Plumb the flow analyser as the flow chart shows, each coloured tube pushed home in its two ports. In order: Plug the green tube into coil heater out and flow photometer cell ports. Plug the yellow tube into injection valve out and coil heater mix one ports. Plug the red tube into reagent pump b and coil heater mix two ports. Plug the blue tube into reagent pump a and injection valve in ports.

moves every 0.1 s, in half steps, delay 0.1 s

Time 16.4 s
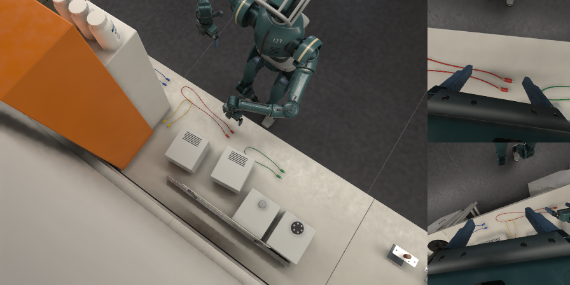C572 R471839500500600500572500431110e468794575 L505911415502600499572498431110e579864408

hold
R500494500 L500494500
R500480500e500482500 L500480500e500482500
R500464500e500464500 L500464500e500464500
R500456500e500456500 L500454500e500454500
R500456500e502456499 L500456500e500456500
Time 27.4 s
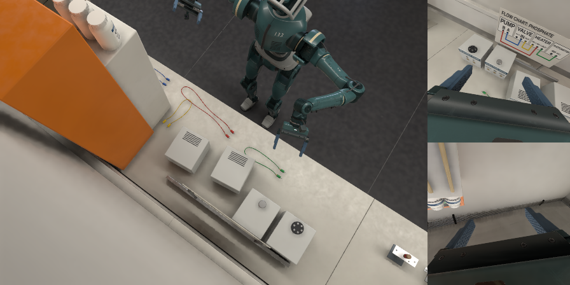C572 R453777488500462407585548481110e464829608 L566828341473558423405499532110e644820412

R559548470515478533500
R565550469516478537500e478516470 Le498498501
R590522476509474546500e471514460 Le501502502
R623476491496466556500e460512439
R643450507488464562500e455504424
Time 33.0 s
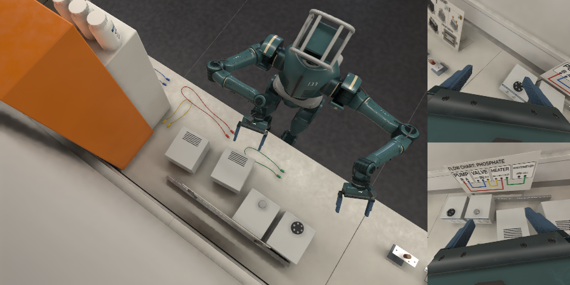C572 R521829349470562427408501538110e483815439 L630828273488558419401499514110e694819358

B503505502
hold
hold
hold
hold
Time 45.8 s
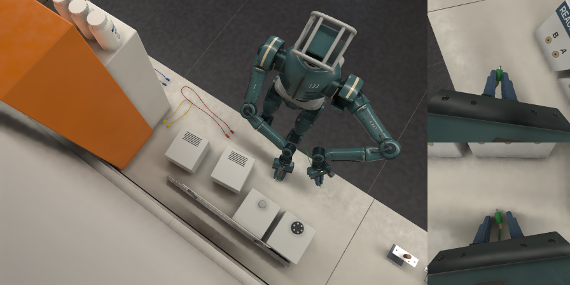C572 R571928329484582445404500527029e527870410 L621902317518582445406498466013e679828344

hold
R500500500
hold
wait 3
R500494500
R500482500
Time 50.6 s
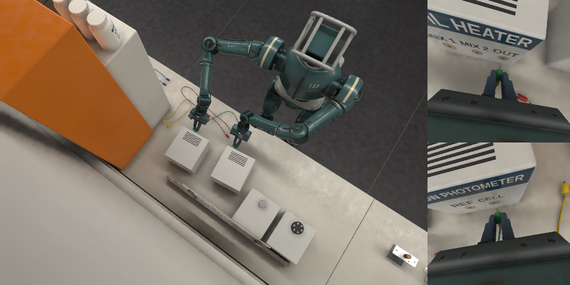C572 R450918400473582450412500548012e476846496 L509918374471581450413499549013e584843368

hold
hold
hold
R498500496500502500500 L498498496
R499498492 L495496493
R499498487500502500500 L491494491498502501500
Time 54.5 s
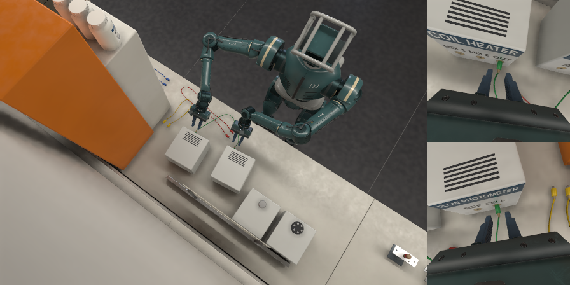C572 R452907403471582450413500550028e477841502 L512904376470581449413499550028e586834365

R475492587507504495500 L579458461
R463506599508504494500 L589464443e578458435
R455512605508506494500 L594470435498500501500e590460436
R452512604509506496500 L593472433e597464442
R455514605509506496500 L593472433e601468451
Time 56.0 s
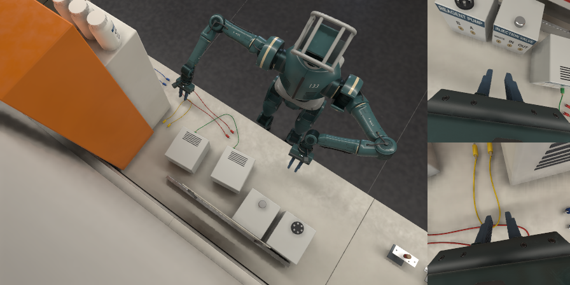C572 R428919453475591466419500559028e486830519 L583878330467578446413498550028e670815342

L594470435
R500500500 L594470435498498501500
L594470435
L595474434498500501500
L588478437498500501500
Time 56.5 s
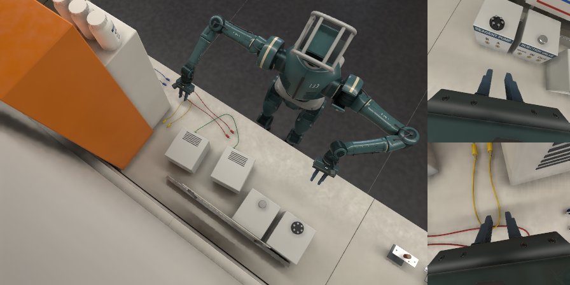C572 R428919453475590466419500559028e485831519 L609870313467577445413498549028e699825358

L578480444
L560484458497500499500
L538488472
L521494484
hold
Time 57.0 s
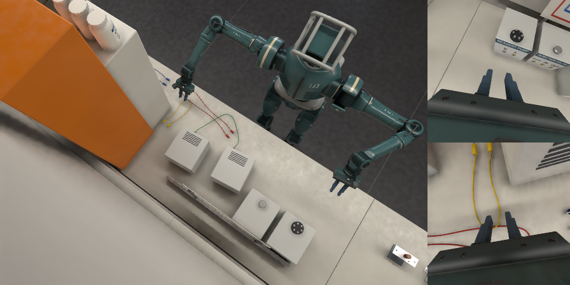C572 R428919453475591466420500559028e485831519 L628865300467576444413499550028e709832368

hold
L500500500
hold
hold
R499510498500504500500
R498522496500508500500
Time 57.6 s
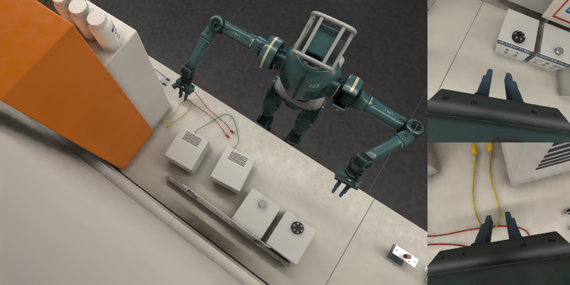C572 R428919453475590466420500560028e485831519 L629865299467576444413499550028e709832369

R498534496502510499500
R499538498502508499500
R500530500
R500518500
R500508500
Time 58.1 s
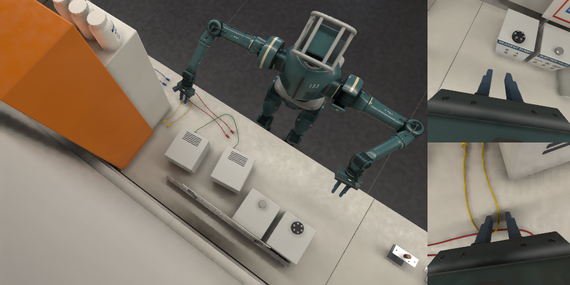C572 R428928452473591468424500564028e483834516 L629865299467576444413499550028e709832369

hold
hold
R500500500500500500472
hold
hold
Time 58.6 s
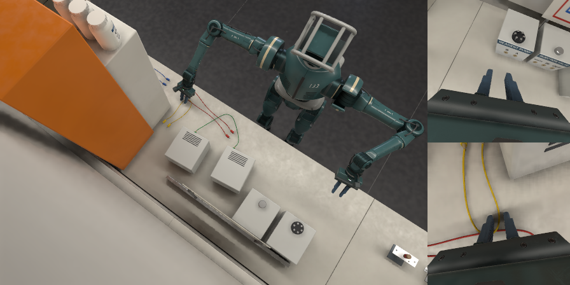C572 R428928452473591468423500564018e483834515 L629865299467576444413499550028e709832369

hold
hold
hold
hold
hold
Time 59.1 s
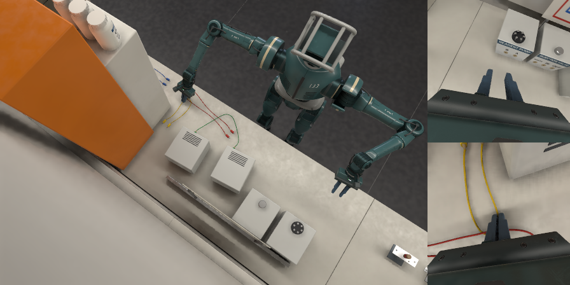C572 R428928452473591468424500564003e483834515 L629865299467576444413499550028e709832369

R500498500
R500490500
R503478503
R507466506
R511454510498502501500
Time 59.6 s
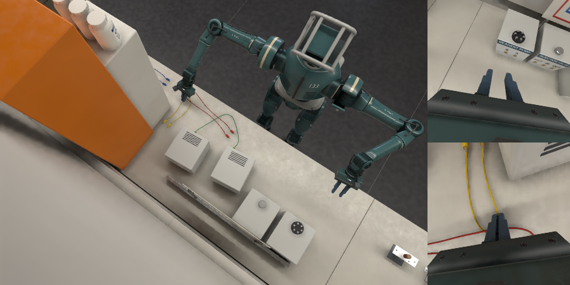C572 R429925453473591468424500564003e484833516 L629865299467576444413499550028e709832369

R516440517e528474538
R522430521
R528424523499502498500
R532420523499506498500
R530418519500510500500
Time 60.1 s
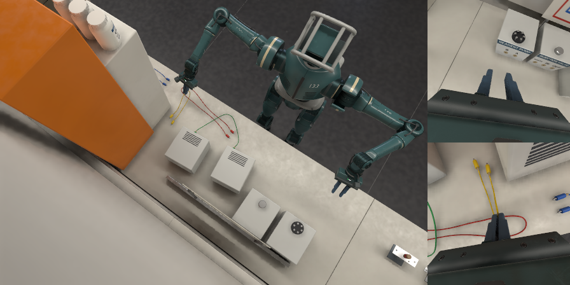C572 R434907458472591468425500566003e491825526 L629864299467576444413499550028e709833368

R527416512498514501500
R521410504496520502500
R517410495495526504500e529486520
R517416488495528504500e519494513
R515420476495528504500e503498503
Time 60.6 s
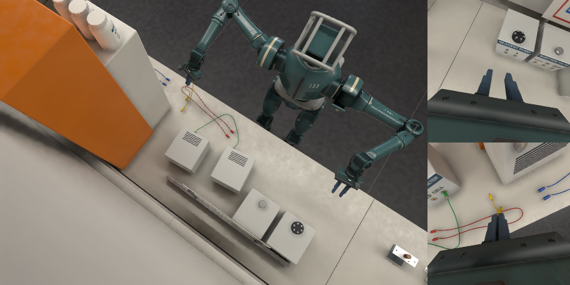C572 R441883459464589471438501579003e502818534 L629865299467576444413499550028e709833368

R514422463498528505500e485506491
R517426453498526505500e472512482
R519428450496524506500
R521430449496520506500
R522434451498516505500
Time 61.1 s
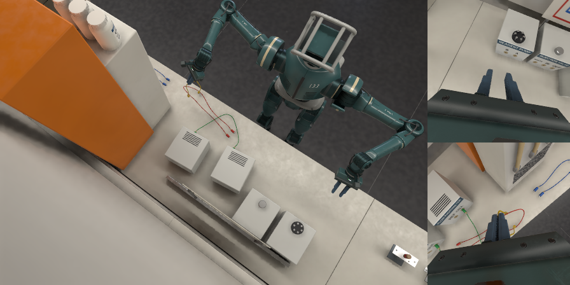C572 R446862448454586478459501591002e498819531 L629865299467576444413499550028e709832368

R519442454500512504500
R515450460500508504500
R511462471499506503500
R508476483
R505488491
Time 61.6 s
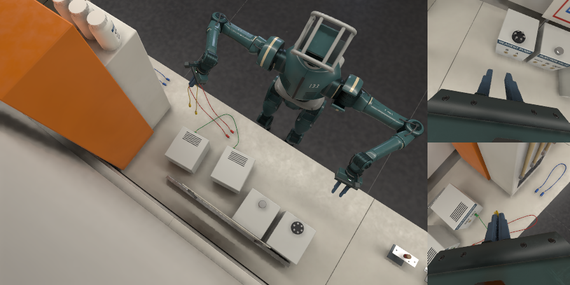C572 R450849438449584482468501595002e486827519 L629865299467576444413499550028e709832368

hold
hold
hold
R500500500
hold
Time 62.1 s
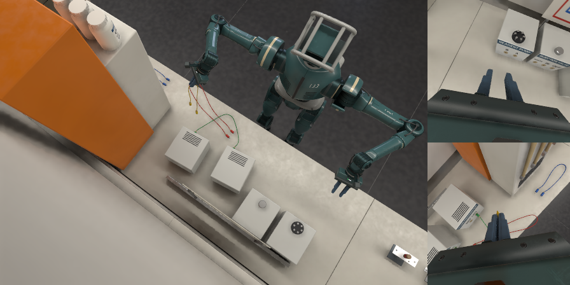C572 R451848437449584482468501595002e484828517 L629865299467576444413499550028e709832369

hold
hold
hold
hold
hold
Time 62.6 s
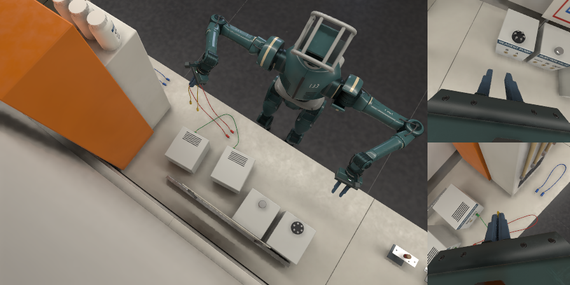C572 R451848437449584482468501595002e484828517 L629865299467576444413499550028e709832369

hold
hold
hold
hold
hold
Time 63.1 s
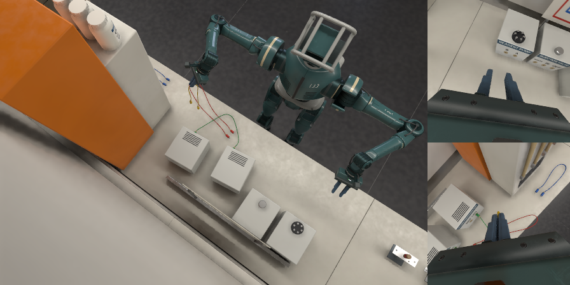C572 R451848437449584482468501595002e484828517 L629865299467576444413499550028e709832369

hold
hold
hold
hold
hold
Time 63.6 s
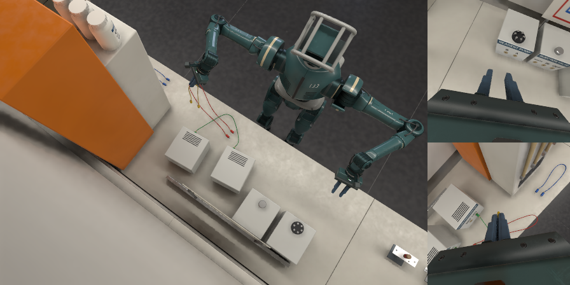C572 R451848437449584482468500595002e484828517 L629865299467576444413499550028e709832369

hold
hold
hold
hold
hold
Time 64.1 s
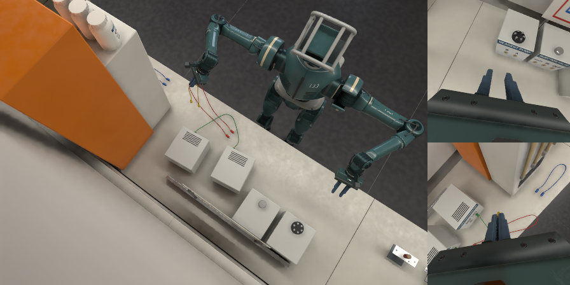C572 R451848437449584482468500595002e484828517 L629865299467576444413499550028e709832369

hold
hold
hold
hold
hold
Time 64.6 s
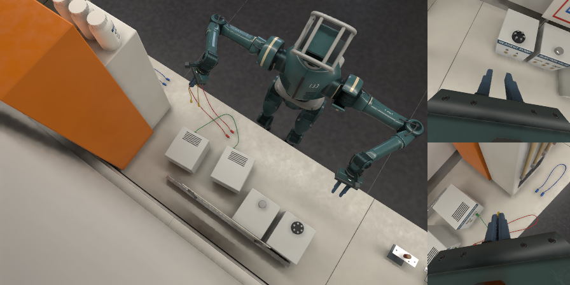C572 R451848437449584482468500595002e484828517 L629865299467576444413499550028e709832369

hold
hold
R504498494500498500500
R512498488499496498500
R520498480501490497500
R528496474501486497500
